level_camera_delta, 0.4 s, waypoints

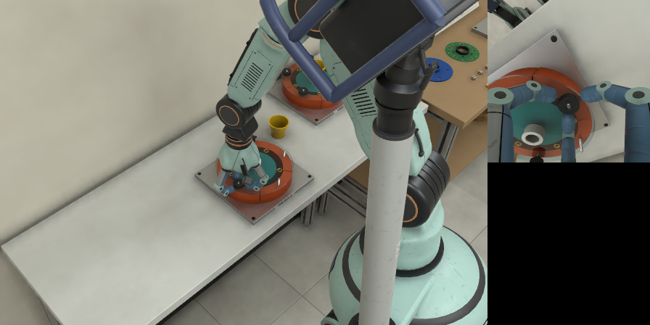R -5 1039 924, 0 100 0, -96 0 30, 35, tips 0 -25 133, 22 12 132, -22 12 132. Base. Camera 1932, 0 72 69, 100 -1 0

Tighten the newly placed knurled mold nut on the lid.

R500500500500403500501t500500500i500500499m500500500 B500500500
